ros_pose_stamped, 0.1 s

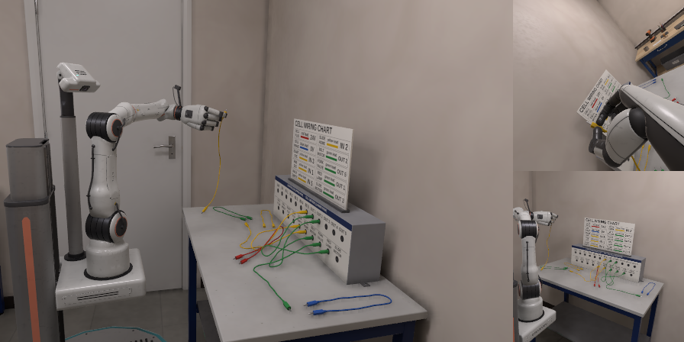R 575 232 478, 99 9 -14, 9 -100 1, 0, tips 25 53 154, 26 78 156, 9 64 88, -14 62 79, -31 59 72. Base. Camera 78 -1394 573, 37 91 -20, 93 -37 4
pose: {position: {x: 0.5745, y: 0.2322, z: 0.4784}, orientation: {x: -0.755, y: -0.035, z: -0.654, w: 0.026}}
gripper: {position: 0.0000}
thumb: {thumb_x: 0.0254, thumb_y: 0.0532, thumb_z: 0.1545}
index: {index_x: 0.0261, index_y: 0.0782, index_z: 0.1564}
middle: {middle_x: 0.0088, middle_y: 0.0642, middle_z: 0.0885}
ring: {ring_x: -0.0142, ring_y: 0.0615, ring_z: 0.0793}
little: {little_x: -0.0315, little_y: 0.0594, little_z: 0.0719}
base: {forward: 0.0000, left: 0.0000, turn_left: 0.000}

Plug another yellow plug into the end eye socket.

pose: {position: {x: 0.5713, y: 0.1956, z: 0.4408}, orientation: {x: -0.770, y: -0.020, z: -0.638, w: 0.016}}
thumb: {thumb_x: 0.0291, thumb_y: 0.0737, thumb_z: 0.1429}
index: {index_x: 0.0302, index_y: 0.0607, index_z: 0.1459}
middle: {middle_x: 0.0088, middle_y: 0.0644, middle_z: 0.0879}
ring: {ring_x: -0.0143, ring_y: 0.0616, ring_z: 0.0793}
little: {little_x: -0.0313, little_y: 0.0593, little_z: 0.0718}
base: {forward: 0.0000, left: 0.0001, turn_left: 0.000}
